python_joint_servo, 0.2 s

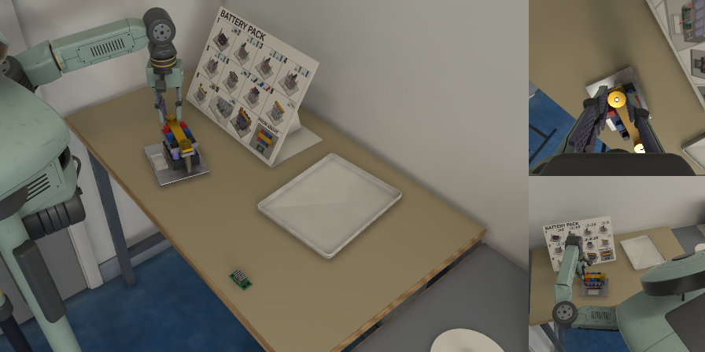R joints -70 99 79 102 79 99 110, 693 153 115, 0 0 -100, 59 -81 0, 29. Torso joints 619. Base. Camera -98 -732 925, 60 44 -67, 59 -81 0
arm.servo_j([-1.222, 1.727, 1.378, 1.783, 1.376, 1.727, 1.922])
arm.gripper.move(0.029)
torso.move(0.619)
base.move(0.000, 0.000, 0.000)

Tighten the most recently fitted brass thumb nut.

arm.servo_j([-1.221, 1.730, 1.381, 1.783, 1.375, 1.723, 2.445])
arm.gripper.move(0.000)
